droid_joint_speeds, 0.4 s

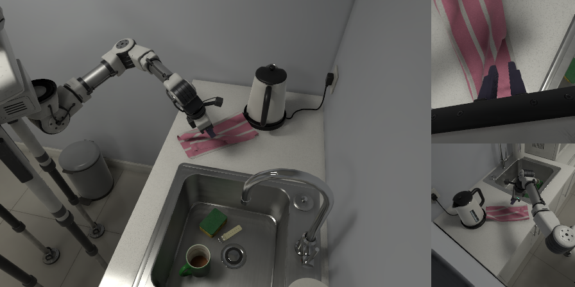R joints -19 103 83 105 -83 -87 -75, 717 -296 994, 38 -9 -92, -22 -98 0, 19. Torso joints 605. Camera 329 -945 1773, 36 57 -74, 84 -54 0

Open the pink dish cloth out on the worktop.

[-0.19, -0.02, -0.05, 0.53, 0.01, -0.08, -0.43, 0.80, 0.000]
